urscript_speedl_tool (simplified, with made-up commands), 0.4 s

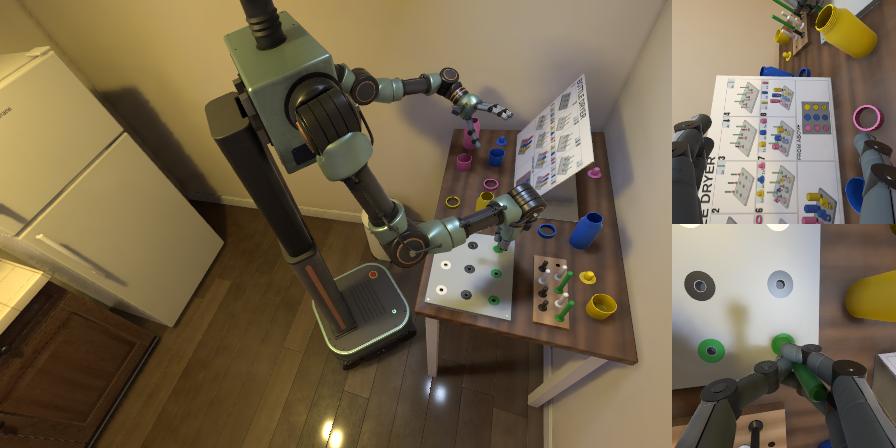R 303 912 569, -3 98 18, 32 -16 93, 0, tips 0 -1 142, 12 5 146, -12 -1 143. L 352 778 920, 49 44 -76, -46 87 20, 126, tips 0 75 145, 12 -74 147, -12 -74 147. Base. Camera 994, -18 77 61, 97 23 0

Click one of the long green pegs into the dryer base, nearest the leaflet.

right: speedl(in_tool([0.000, -0.002, 0.014, 0.00, 0.00, 0.00]), a=5)
right: rq_move(255)
right: set_thumb([0.000, 0.000, 0.000])
right: set_index([0.000, 0.000, 0.000])
right: set_middle([0.000, 0.000, 0.000])
left: speedl(in_tool([0.000, 0.000, 0.000, 0.00, 0.00, 0.00]), a=5)
left: rq_move(0)
left: set_thumb([0.000, 0.000, 0.000])
left: set_index([0.000, 0.000, 0.000])
left: set_middle([0.000, 0.000, 0.000])
set_base([0.000, 0.000, 0.000])
